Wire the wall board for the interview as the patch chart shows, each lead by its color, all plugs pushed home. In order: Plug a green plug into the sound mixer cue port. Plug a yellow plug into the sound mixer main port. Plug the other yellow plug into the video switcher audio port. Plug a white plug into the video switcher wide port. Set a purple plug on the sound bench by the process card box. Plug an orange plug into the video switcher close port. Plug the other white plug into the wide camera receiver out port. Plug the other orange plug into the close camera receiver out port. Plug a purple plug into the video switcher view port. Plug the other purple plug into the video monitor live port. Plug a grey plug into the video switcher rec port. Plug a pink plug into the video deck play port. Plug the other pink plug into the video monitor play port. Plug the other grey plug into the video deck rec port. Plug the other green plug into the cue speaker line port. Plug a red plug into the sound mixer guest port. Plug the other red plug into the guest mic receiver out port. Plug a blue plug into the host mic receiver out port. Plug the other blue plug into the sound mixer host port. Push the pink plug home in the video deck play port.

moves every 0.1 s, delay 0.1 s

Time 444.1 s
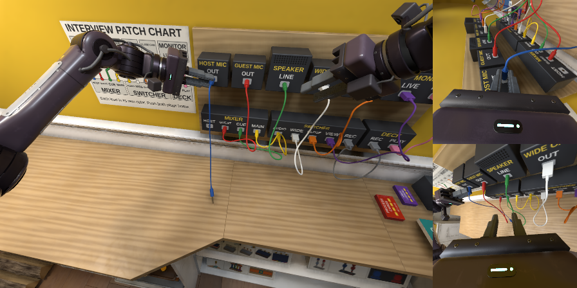C544 R548551344456571555586551502030e624540263 L495561380593532519467594506012e404558298 E498544

L501500505
L501500506
L501500507
L502500507
hold
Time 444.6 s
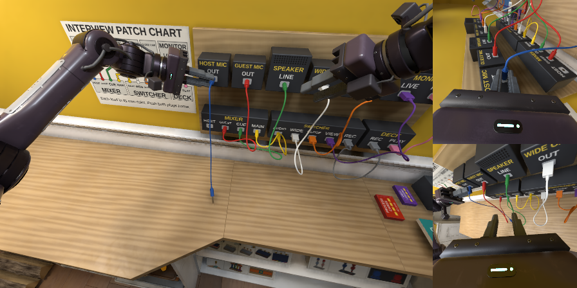C544 R548551345456571555586551503030e624540264 L495561381593532518467594506012e405557299 E498544

hold
L501500505
L500500502
L500500500
L500500498
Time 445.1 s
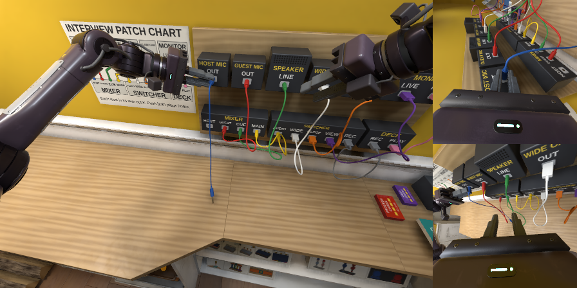C544 R548551345456571555586551502030e624540263 L495561381593532519466594506012e404558298 E498544

hold
hold
L499499497
L499499495
hold
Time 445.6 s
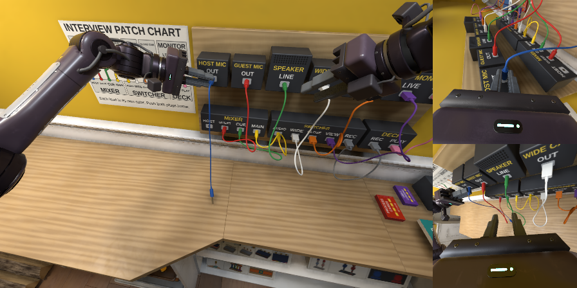C544 R548551344456571555586552502030e624540262 L494561380593532520466594506012e403559296 E498544

hold
hold
L499498497500500500500
hold
hold
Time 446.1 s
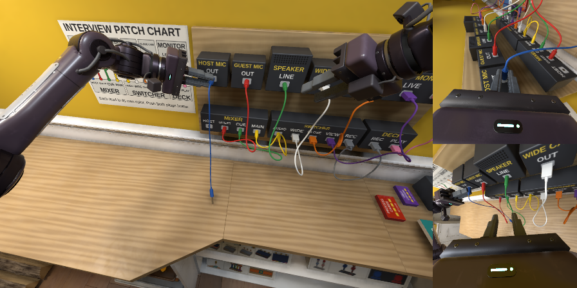C544 R548551344456571555586552502030e624540262 L494561380593532520466594506012e402559296 E498544

hold
L498498497500500500514
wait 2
L498498497
L499499498
hold
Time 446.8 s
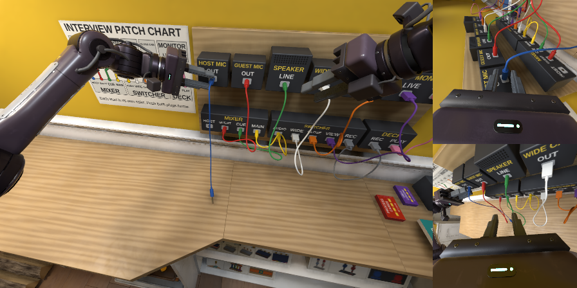C544 R548551344456571555586551502030e624540262 L494561379592532520466594506026e402559296 E498544

hold
hold
hold
L494498496
L488496494
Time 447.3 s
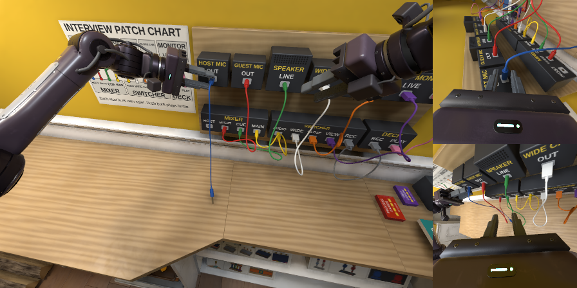C544 R548551344456571555586552502030e624540262 L494561379592532520466594506026e402559296 E498544

L483495493
L480495493499500499500
L477500490495498499500
L475507487491495499504
L481513487488493499500
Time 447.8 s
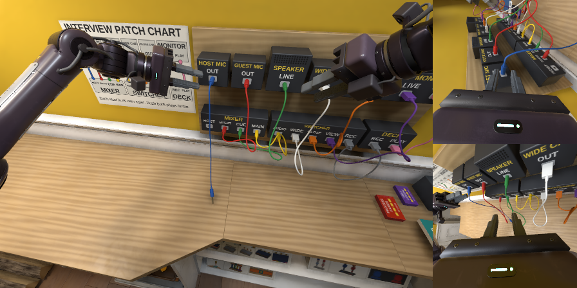C544 R548551344456571555586552502030e624540262 L485560376592532521467594502026e396559292 E498544

L488518487487493499500
L493521488487493498500
L493522489487492498506
L493521489487492499500
L493520488487493499497
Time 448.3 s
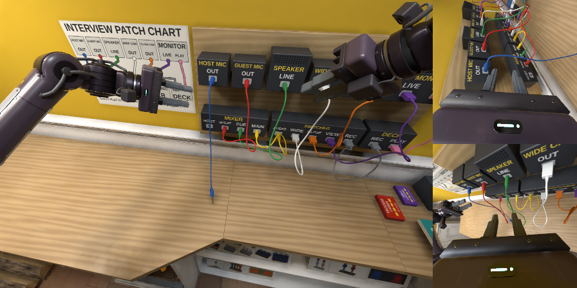C544 R548551344456571555586552502030e624540262 L479570370590535526471592475032e389568284 E498544

L493520488487493498500
L492521488487492498500
L492522488487492498500
L493522487487493499500
L493521487487493499500
